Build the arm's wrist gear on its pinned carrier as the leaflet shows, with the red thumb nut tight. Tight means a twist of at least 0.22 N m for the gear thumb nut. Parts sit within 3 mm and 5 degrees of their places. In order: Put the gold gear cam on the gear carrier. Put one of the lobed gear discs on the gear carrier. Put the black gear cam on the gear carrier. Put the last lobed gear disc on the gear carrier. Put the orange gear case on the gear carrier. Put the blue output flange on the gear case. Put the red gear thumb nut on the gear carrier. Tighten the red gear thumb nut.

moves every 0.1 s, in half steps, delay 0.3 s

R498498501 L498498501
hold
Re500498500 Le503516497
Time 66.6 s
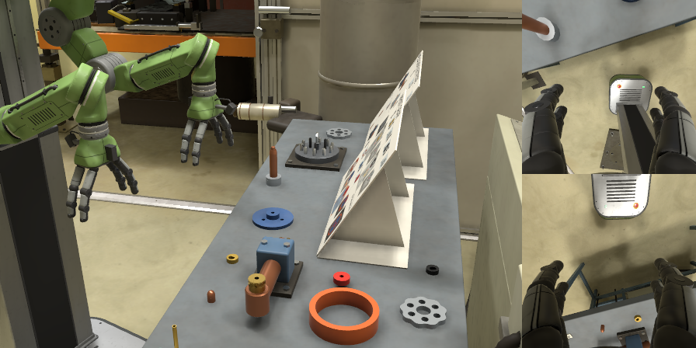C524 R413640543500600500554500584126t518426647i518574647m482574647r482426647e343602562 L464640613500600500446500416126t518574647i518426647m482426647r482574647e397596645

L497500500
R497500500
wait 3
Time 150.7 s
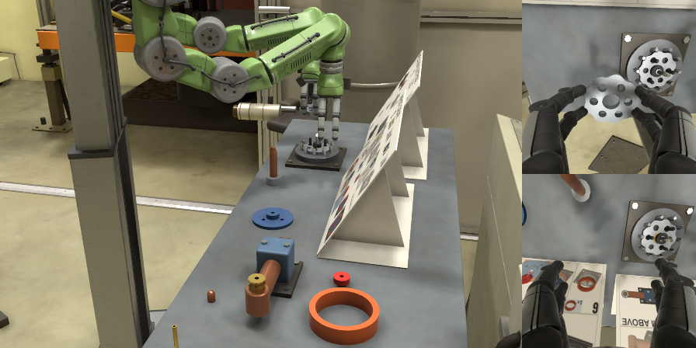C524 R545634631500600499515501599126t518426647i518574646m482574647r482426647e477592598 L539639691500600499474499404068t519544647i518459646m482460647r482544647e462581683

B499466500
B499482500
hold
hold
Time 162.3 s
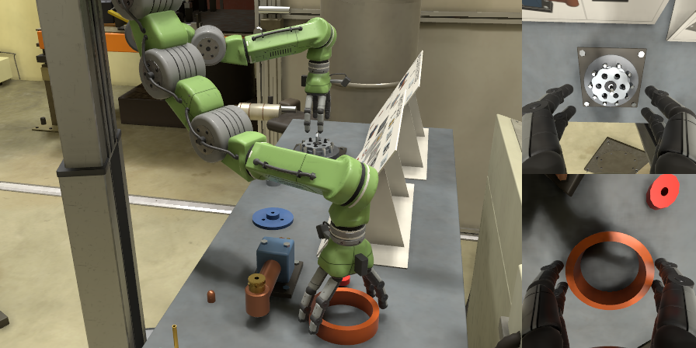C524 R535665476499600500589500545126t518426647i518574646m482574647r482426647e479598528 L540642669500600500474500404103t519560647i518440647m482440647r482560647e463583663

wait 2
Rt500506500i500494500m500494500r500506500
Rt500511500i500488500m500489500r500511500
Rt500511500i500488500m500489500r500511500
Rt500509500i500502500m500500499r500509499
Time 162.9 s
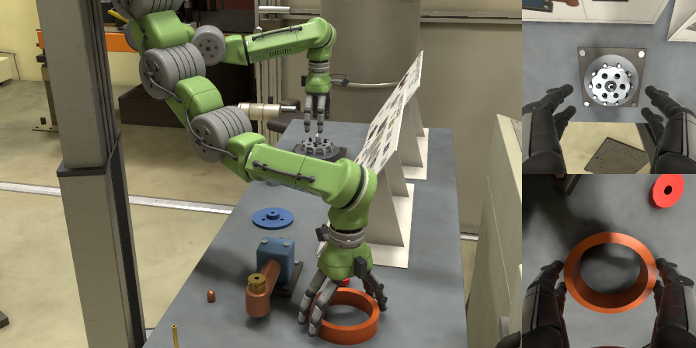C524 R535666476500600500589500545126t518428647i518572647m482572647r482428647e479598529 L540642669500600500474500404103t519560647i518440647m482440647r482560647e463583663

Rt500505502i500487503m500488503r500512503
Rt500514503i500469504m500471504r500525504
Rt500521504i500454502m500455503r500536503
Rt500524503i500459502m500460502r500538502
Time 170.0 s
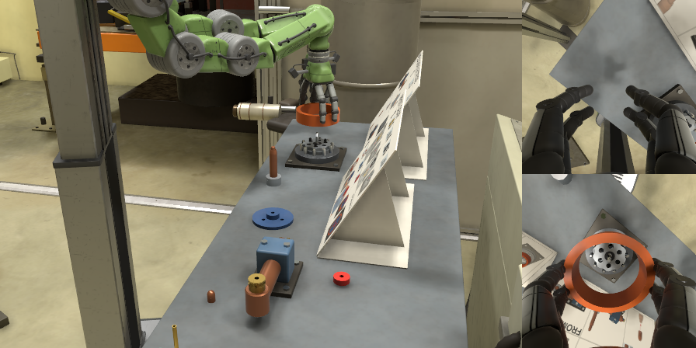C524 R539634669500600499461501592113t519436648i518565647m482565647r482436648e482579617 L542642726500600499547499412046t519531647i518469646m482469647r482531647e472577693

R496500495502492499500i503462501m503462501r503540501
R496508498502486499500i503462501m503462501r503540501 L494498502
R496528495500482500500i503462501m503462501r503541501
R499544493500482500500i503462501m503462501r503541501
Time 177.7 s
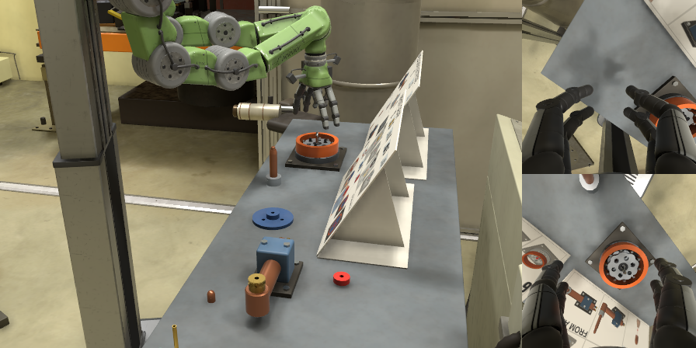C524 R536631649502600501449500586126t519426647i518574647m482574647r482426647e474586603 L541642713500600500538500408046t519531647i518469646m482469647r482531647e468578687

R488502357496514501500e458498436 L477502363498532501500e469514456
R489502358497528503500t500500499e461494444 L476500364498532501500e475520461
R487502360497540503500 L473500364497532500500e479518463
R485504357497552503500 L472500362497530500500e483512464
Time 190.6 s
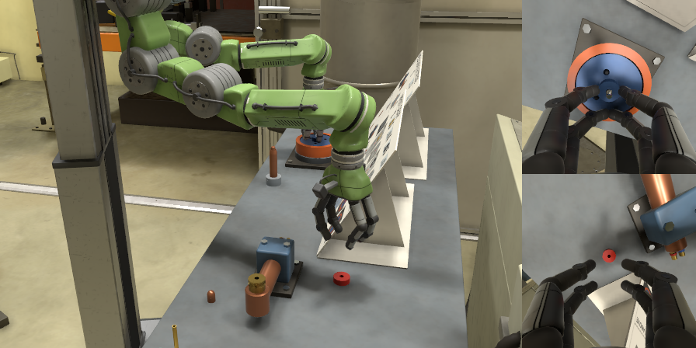C524 R538644507500600500427500568036t519474647i518526647m482526647r482474647e474582550 L535653668499600500510501400025t518520647i518479647m482494642r482507642e458586672

L497480503t500502500i500498500m500498500r500502500
L496454508500498500500t500508499i500493499m500486502r500513502
L491432518500496500500t500506500i500495500m500484504r500515504
L481424539500492500500t500503500i500497500m500485503r500514503e488488510
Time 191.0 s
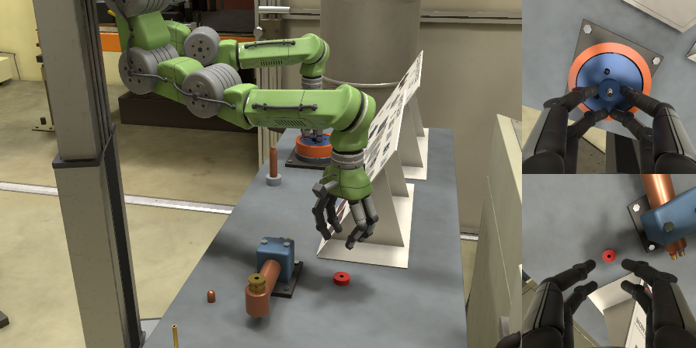C524 R538644507500600500427500568036t519474647i518526647m482526647r482474647e474582550 L535651668500600500510500400030t518523647i518477647m482492642r482509642e458585672

Re502498499 L468428565500486500500m500491502r500509502e480506517
L454450595498482501500m500495501r500505501
L447474617500478503500r500503501
L440494625500474503500
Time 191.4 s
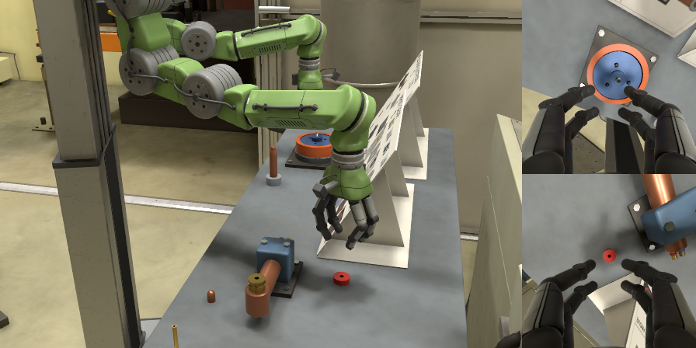C524 R538644507500600500427500568036t519474647i518526647m482526647r482474647e474582550 L532637675501600500516500401040t518528647i518472646m482475646r482525646e454583674

L439500624501474502500m500499500
L439500618501476502500
L443500613501478502500
L452500599503480500500
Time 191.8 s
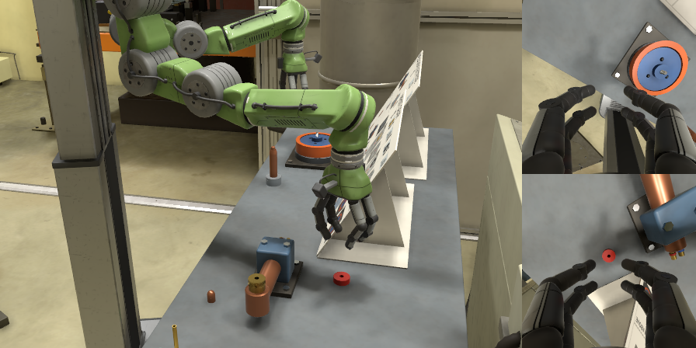C524 R538644507500600500427500568036t519474647i518526647m482526647r482474647e474582550 L520633700500600499533499405040t518528647i518472646m482473646r482527646e447582679

L460502583503484500500
L470504561501488502500
L478508542501492502500
L488512523503496500500
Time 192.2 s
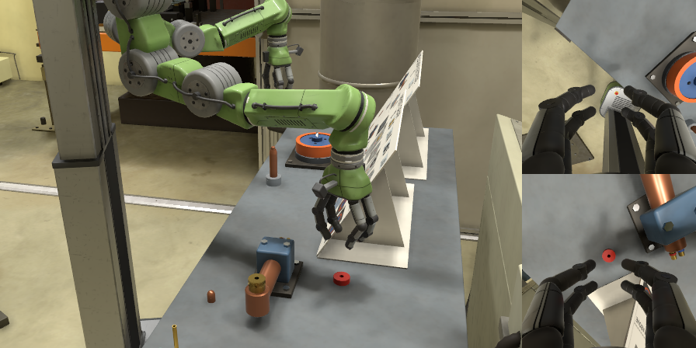C524 R538644507500600500427500568036t519474647i518526647m482526647r482474647e474582550 L510634721501600499546499411040t518528647i518472646m482472646r482527646e444582683

L493514511
L495510504500498500500
hold
L498500501
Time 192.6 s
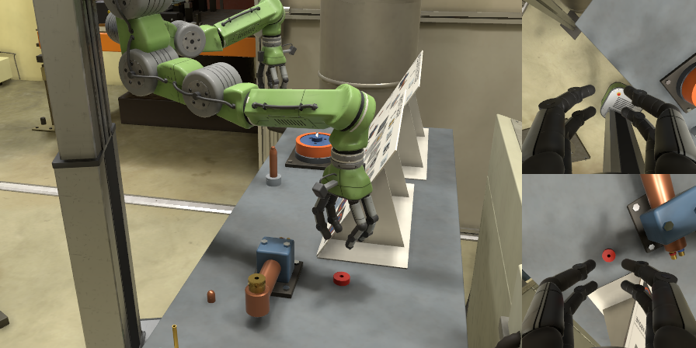C524 R538644507500600500427500568036t519474647i518526647m482526647r482474647e474582550 L508636727500600500549500413040t518528647i518472646m482472646r482527646e444583684

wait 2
R497506500
R496518498
R496540498
R499560498
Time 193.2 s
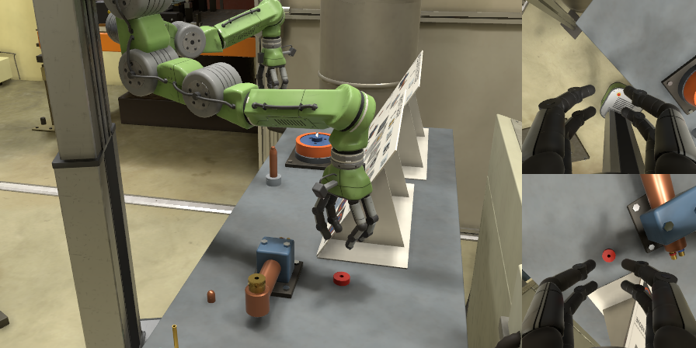C524 R538644507500600500427500568036t519474647i518526647m482526647r482474647e474582550 L508636727500600499550500413040t518528647i518472646m482472646r482527646e444583684

R500574500
R497576500
R497566500500500497500
R497552503
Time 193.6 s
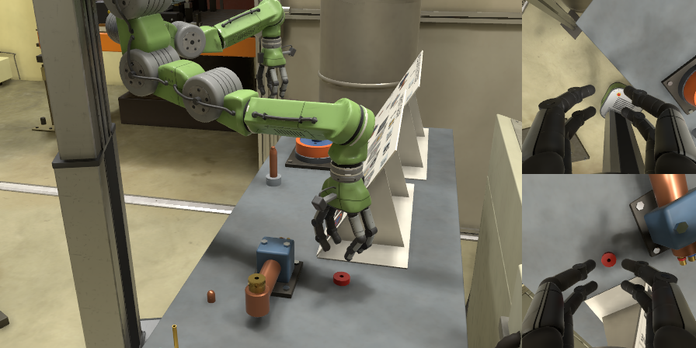C524 R538654507499600500427499568036t519474647i518526647m482526647r482474647e475586549 L507636727500600499550500413040t518528647i518472646m482472646r482527646e444583684

R497530503
R496514501
hold
R498500501
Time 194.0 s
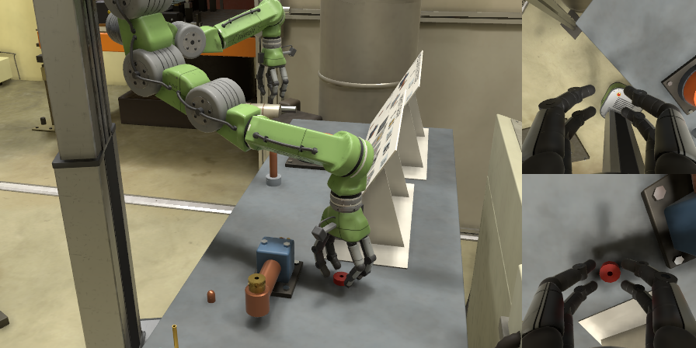C524 R538667507500600501427499568036t519474647i518526647m482526647r482474647e475590549 L508636727500600499550500413040t518528647i518472646m482472646r482527646e444583684

hold
hold
hold
hold
hold
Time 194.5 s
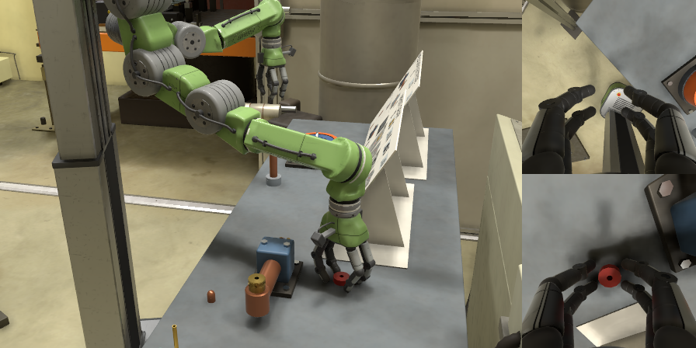C524 R538668507500600500427500568036t519474647i518526647m482526647r482474647e475591549 L507636727500600499550500413040t518528647i518472646m482472646r482527646e444583684

Rt500506500i500494500m500494500r500506500
Rt500511500i500489500m500489500r500511500
Rt500512500i500488500m500488500r500512500
Rt500503499i500497499m500497499r500503499
Rt500505498i500493497m500492497r500508497
Rt500509497i500487495m500487495r500513495
Rt500512496i500483494m500483494r500517494
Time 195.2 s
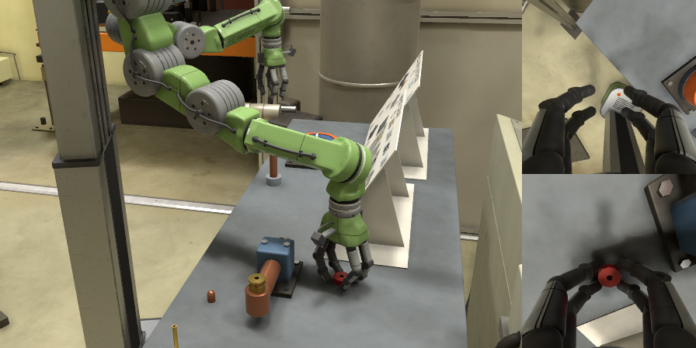C524 R538668507500600500427500568015t519485647i518516647m482516647r482484647e475591549 L507636727500600499550500413040t518528647i518472646m482472646r482527646e444583684

Ri500486495m500486495r500514495
Rm500489496
hold
hold
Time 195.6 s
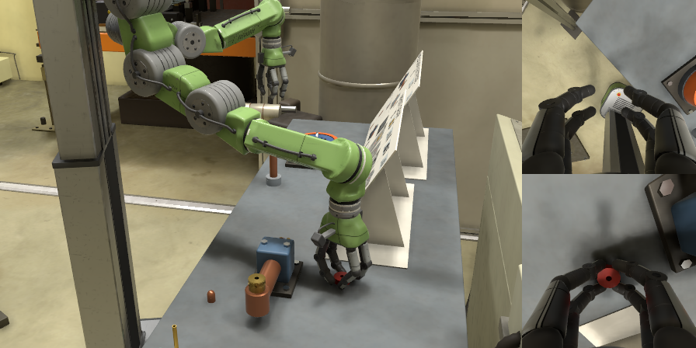C524 R538668507500600500427500568005t519490645i518510644m482509644r482490644e475591549 L508636727500600500550500413040t518528647i518472646m482472646r482527646e444583684

R498490501
R498476501498500501500
R497450503
R495428504500496500500
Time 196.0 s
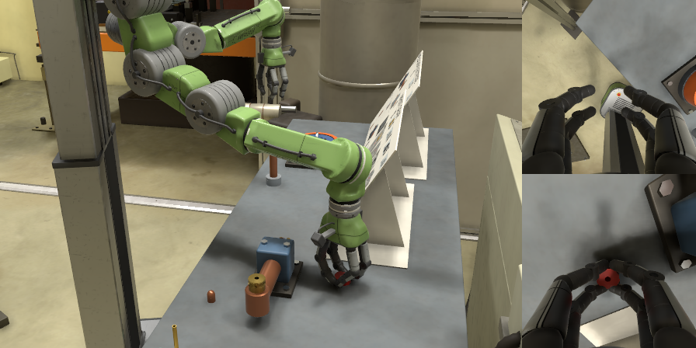C524 R538668507500600500427500568000t519493643i518508644m482505643r482492644e475591549 L508636727500600499550500413040t518528647i518472646m482472646r482527646e444583684

R484412518500486500500
R468408537500472500500
R450408568501452502500
R436414595501434502500
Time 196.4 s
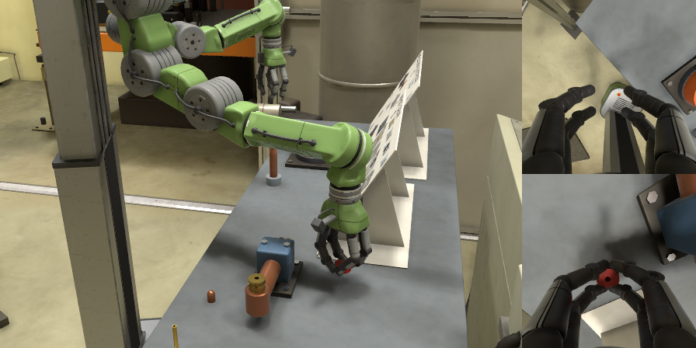C524 R538657507500600500425500567000t519493643i518508644m482505643r482491644e472587551 L508636727500600500550500413040t518528647i518472646m482472646r482527646e444583684

R441436617501420502500e429492564
R458464631501414504500e441514557 Le501500502
R489486637501414504500
R514498636503414503500
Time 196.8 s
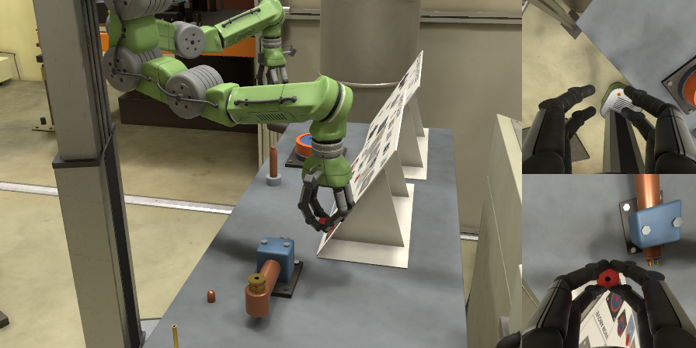C524 R527638523502600499406502534000t519493643i518508644m482505643r482491644e458584564 L507636727500600500550500413040t518528647i518472646m482472646r482527646e444583684

R530500636503414503500
R531502638503414503500
R525500640503412500500
R517498642503412500500
